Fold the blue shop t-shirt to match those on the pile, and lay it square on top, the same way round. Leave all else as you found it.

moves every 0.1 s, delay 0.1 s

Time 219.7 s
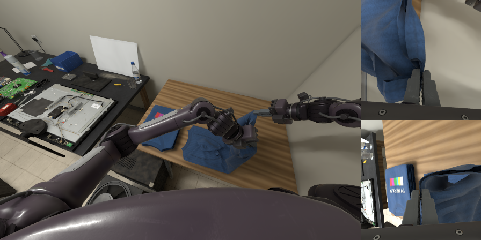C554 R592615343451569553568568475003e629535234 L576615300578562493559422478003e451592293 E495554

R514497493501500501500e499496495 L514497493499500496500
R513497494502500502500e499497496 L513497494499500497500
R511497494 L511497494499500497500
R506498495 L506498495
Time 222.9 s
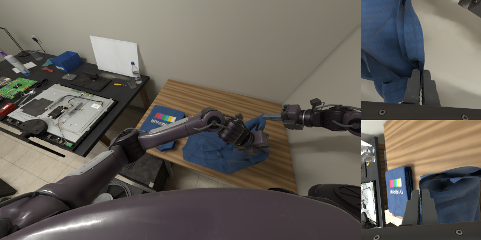C554 R603618339450567555566571475003e628533232 L587617296582556492554418480003e457595290 E495554

R504510497 L504510497
R503507497 L503508497
R502503497 L501504498
R500500498
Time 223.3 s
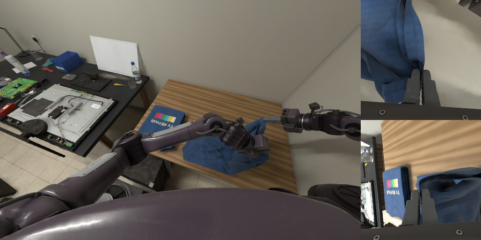C554 R605622338450566555566571475003e628534233 L590622295582556492554418480003e459596288 E495554

hold
hold
hold
L500499498
R501502498501499500500 L502501498
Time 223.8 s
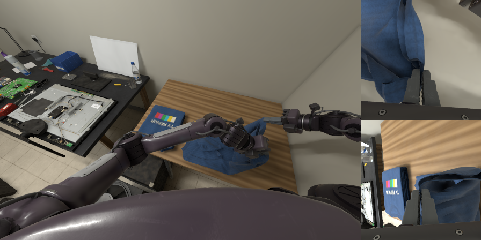C554 R606623338450567555566571475003e628534233 L590623295582556492554418480003e459596288 E495554

R503504497 L503504497
R503505497 L503506497
R503506497 L503506497
R501506498 L502506497
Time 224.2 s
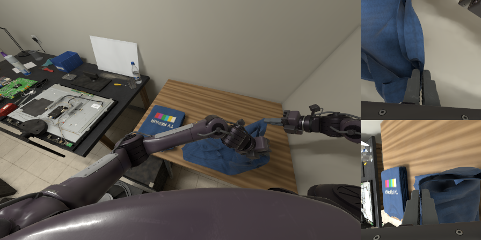C554 R607624337449566555567571476003e628534234 L591624295582556492554418480003e460597287 E495554

R500505498 L500506497
R500505498 L499505498
R499504499 L498504499500499500500
R495503500499500499500 L494503501501499501500
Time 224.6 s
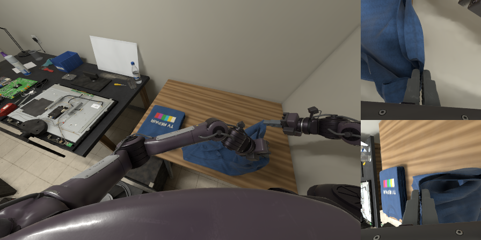C554 R608627337449566555566571476003e629536235 L592627294582556492554418480003e461598286 E495554

R490503501498499498500 L490503502501500503500
R484502504498499497500 L484503505501500503500e494494507
R479502506498499497500 L479502507501500503500
R474502508498499497500 L474502508501500503500
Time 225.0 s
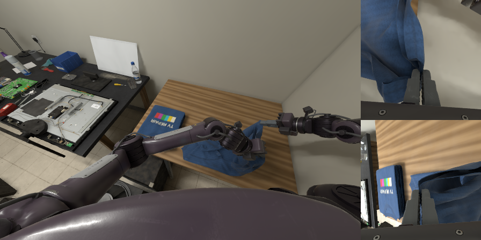C554 R604629339450569553568569475003e629537237 L588629296580559493557420479003e458597288 E495554

R471502509498499497500 L471502509501500504500
R469502510498499497500 L469502510502500504500
R468502510497499497500 L468503509502501504500
R469503509497499496500 L470505509502501505500
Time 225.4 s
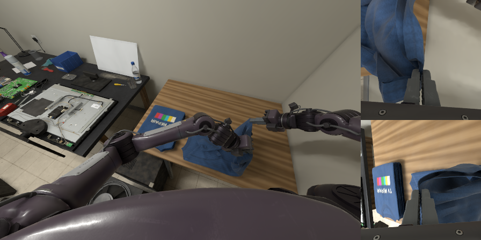C554 R592631343453572550572565474003e630541241 L577630300577564495561424478003e450597289 E495554

R471505509496499495500 L472505509502500506500
R473508508495498494500 L473508509503500507500
R473510508494498493500 L473511509503500508500e489491506
R472512509493498493500 L472513508503500509500e490491506
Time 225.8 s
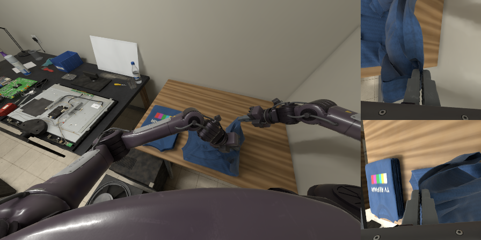C554 R580634347457579544577558472003e630550249 L564633305571570497567430475003e442595291 E495554

R472514509493498493500 L471515509504499509500e490493505
R472516509493498493500 L472517509504499509500
R472517509493498492500 L472518508504500509500
R473518508493498492500 L473518508504500509500
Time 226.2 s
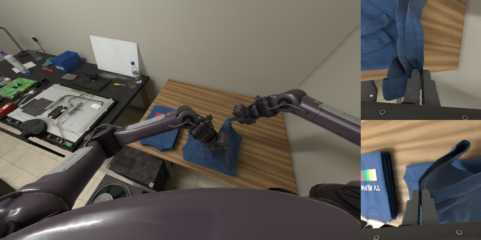C554 R568640352464587534583546469003e626562263 L552640309561579501576441472003e437592292 E495554

R474518508493498493500 L474518508503500509500
R475518508494498493500 L475518507503500509500
R476518507494498493500 L476518507504500509500
R478517506494499493500 L478517506504500507500
